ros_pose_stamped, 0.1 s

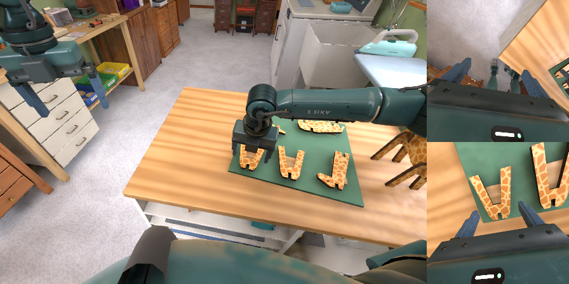R 442 -226 894, 12 -8 -99, -55 -84 0, 85. L 513 182 1096, 0 0 -100, 0 -100 0, 110. Base. Camera 107 -21 1334, 68 -18 -72, -25 -97 0
right_pose: {position: {x: 0.4416, y: -0.2255, z: 0.8939}, orientation: {x: 0.956, y: -0.285, z: 0.067, w: 0.019}}
right_gripper: {position: 0.0852}
left_pose: {position: {x: 0.5130, y: 0.1815, z: 1.0956}, orientation: {x: 1.000, y: 0.001, z: 0.000, w: 0.000}}
left_gripper: {position: 0.1100}
base: {forward: 0.0000, left: 0.0000, turn_left: 0.000}

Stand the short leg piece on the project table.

right_pose: {position: {x: 0.4424, y: -0.2250, z: 0.8808}, orientation: {x: 0.956, y: -0.284, z: 0.067, w: 0.020}}
base: {forward: -0.0003, left: 0.0000, turn_left: 0.000}
